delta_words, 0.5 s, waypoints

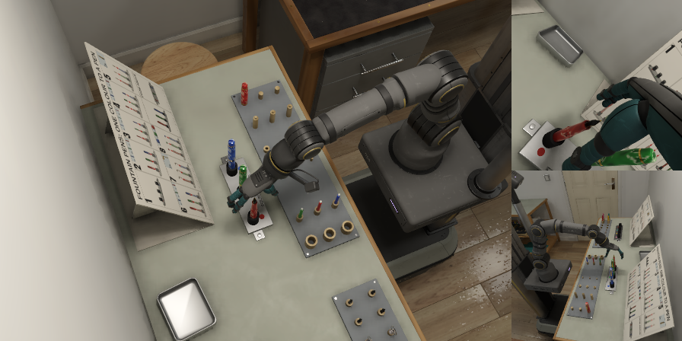R 34 1164 480, 0 100 0, -92 0 -39, 81, tips 12 -10 103, 18 89 104, 3 89 105. Base. Camera 2148, 3 90 43, 100 -3 0

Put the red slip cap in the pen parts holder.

R right 1 down 13 close 32t500519501i500477501m500480500 B500500500
